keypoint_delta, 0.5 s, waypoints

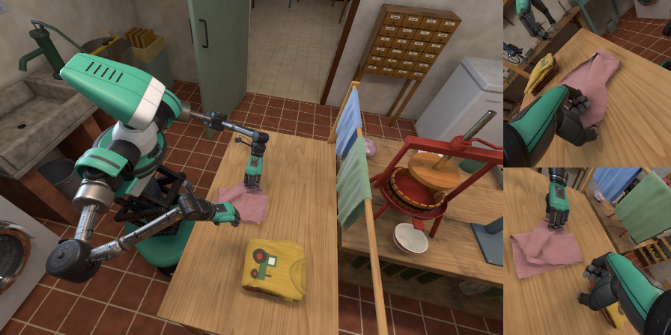R -65 788 404, 0 100 -1, 89 0 46, 30, tips 15 24 124, 21 69 125, 4 69 126, -12 70 121, -28 72 109. L 32 910 685, 0 100 -4, 26 4 97, 43, tips 15 -18 124, 21 -76 125, 4 -76 125, -13 -77 122, -27 -79 110. Base. Camera 1732, 4 76 64, 100 -5 0

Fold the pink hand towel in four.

R500500500496500498504500502t500499500i500500500m500500500r500500500l500501500 L499509500500499495503500506t500495500i500505500m500505500r500505500l500503500 B500500500
